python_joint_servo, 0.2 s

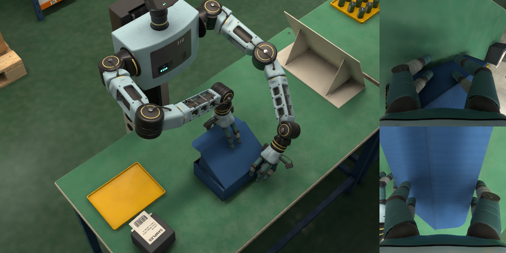R joints 94 15 -102 105 84 -79 -91, 403 15 949, 11 -1 -99, -99 -2 -11, 112, tips 18 -66 131, 19 66 131, -19 66 131, -19 -66 132. L joints 78 15 -109 45 -41 53 -81, 592 33 854, 0 -61 -79, 1 -79 61, 39, tips 18 28 131, 19 -28 131, -19 -28 131, -19 28 131. Torso joints 729. Base. Camera 1193 -817 2500, -46 39 -80, 65 76 -1
right.servo_j([1.635, 0.268, -1.777, 1.831, 1.465, -1.377, -1.583])
right.gripper.move(0.112)
right.move_thumb(0.018, -0.066, 0.131)
right.move_index(0.019, 0.066, 0.131)
right.move_middle(-0.019, 0.066, 0.131)
right.move_ring(-0.019, -0.066, 0.132)
left.servo_j([1.356, 0.270, -1.901, 0.788, -0.716, 0.920, -1.420])
left.gripper.move(0.039)
left.move_thumb(0.018, 0.028, 0.131)
left.move_index(0.019, -0.028, 0.131)
left.move_middle(-0.019, -0.028, 0.131)
left.move_ring(-0.019, 0.028, 0.131)
torso.move(0.729)
base.move(0.000, 0.000, 0.000)

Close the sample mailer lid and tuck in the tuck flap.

right.servo_j([1.635, 0.267, -1.784, 1.822, 1.439, -1.366, -1.584])
right.move_middle(-0.019, 0.067, 0.131)
right.move_ring(-0.019, -0.065, 0.132)
left.servo_j([1.355, 0.269, -1.900, 0.785, -0.716, 0.921, -1.420])
left.move_middle(-0.019, -0.028, 0.132)
